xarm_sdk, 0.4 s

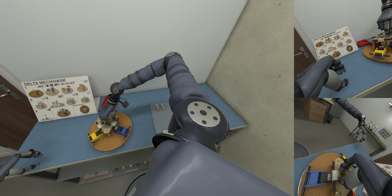R 462 -203 126, -1 -1 -100, 24 97 -1, 12, tips 15 32 124, 24 58 125, 6 59 126, -10 40 63, -21 39 57. L 612 144 101, -1 -47 -88, -68 65 -34, 20, tips 15 -30 124, 21 -64 126, 4 -64 125, -12 -65 122, -27 -67 110. Base. Head -55 46. Camera 95 -66 664, 40 -58 -72, -82 -57 0
right.set_servo_cartesian([461.8, -202.9, 126.1, -179.4, -0.4, 166.4])
right.set_gripper_position(105)
right.move_thumb(15.3, 31.8, 123.7)
right.move_index(23.8, 57.8, 124.8)
right.move_middle(6.1, 59.4, 125.7)
right.move_ring(-10.0, 40.3, 62.9)
right.move_little(-20.9, 39.4, 56.8)
left.set_servo_cartesian([612.2, 143.7, 100.7, -158.9, -18.7, -141.0])
left.set_gripper_position(175)
left.move_thumb(15.1, -29.6, 124.4)
left.move_index(21.0, -64.4, 125.6)
left.move_middle(4.1, -64.4, 125.0)
left.move_ring(-12.5, -64.7, 121.7)
left.move_little(-27.5, -66.8, 109.6)
base.move(0.0, 0.0, 0.0)
head.move(-55.5, 45.7)

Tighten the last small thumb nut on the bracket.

right.set_servo_cartesian([462.6, -203.5, 126.1, -179.7, -0.1, 139.3])
right.set_gripper_position(0)
right.move_thumb(15.8, 43.7, 120.2)
right.move_index(22.7, 52.4, 122.9)
right.move_middle(5.7, 50.7, 122.1)
right.move_ring(-10.0, 40.3, 59.3)
right.move_little(-20.9, 40.1, 53.5)
left.set_servo_cartesian([612.5, 143.3, 100.9, -158.9, -18.7, -141.0])
left.set_gripper_position(172)
left.move_thumb(15.1, -29.7, 124.4)
left.move_index(20.9, -64.1, 125.6)
left.move_middle(4.1, -64.0, 125.2)
left.move_ring(-12.5, -65.3, 121.7)
left.move_little(-27.4, -67.5, 109.5)
